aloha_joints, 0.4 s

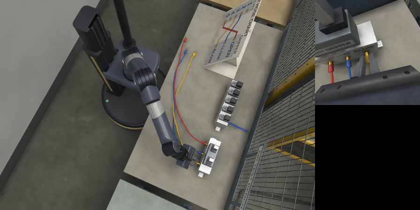R joints 44 49 56 35 52 -62, 612 -391 909, 63 2 -77, 2 -100 -1, 13. Torso joints 379. Base. Camera 502 -540 2292, -14 24 -96, 91 41 -3
[0.766, 0.853, 0.974, 0.619, 0.900, -1.076, 0.12, 0.379, 0.000, 0.000, 0.000]

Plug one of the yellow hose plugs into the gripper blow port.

[0.758, 0.859, 0.970, 0.632, 0.884, -1.080, 0.00, 0.379, 0.000, 0.000, 0.001]
